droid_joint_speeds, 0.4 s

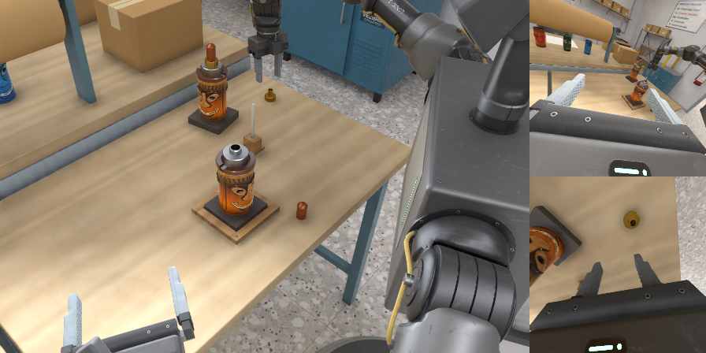R joints 111 45 -141 57 -71 38 -45, 550 -566 120, -8 10 -99, -60 -80 -3, 57. L joints 7 58 35 122 -60 28 -95, 454 364 348, 56 -83 -7, -82 -56 10, 110. Torso joints 673. Base. Camera 205 648 860, 20 -71 -67, -95 -30 4

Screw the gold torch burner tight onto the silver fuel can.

[-0.40, 0.12, 0.39, -0.34, 0.07, -0.37, -0.45, 0.49, -0.01, 0.00, 0.01, 0.00, 0.00, 0.00, 0.00, 0.00, 0.001, 0.000, 0.000, 0.000]
